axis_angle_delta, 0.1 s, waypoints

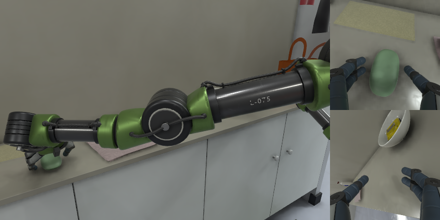R 638 -112 85, 74 52 -42, 0 -63 -77, 70, tips 0 -44 145, 12 43 147, -12 43 147. L 668 721 25, 64 8 -76, 13 -99 0, 81, tips 0 50 145, 12 -49 147, -12 -49 147. Camera -109 766 436, 80 -49 -35, -53 -85 -1

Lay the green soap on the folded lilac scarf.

right position: 0.0 -0.1 0.0; gripper: 7.0; thumb: 0.0 0.0 0.0; index: 0.0 0.0 0.0; middle: 0.0 0.0 0.0
left position: 0.0 0.0 -0.1; rotation: 0.25 0.93 0.26 0.1; gripper: 8.1; thumb: 0.0 -0.2 0.0; index: 0.0 0.2 0.0; middle: 0.0 0.2 0.0
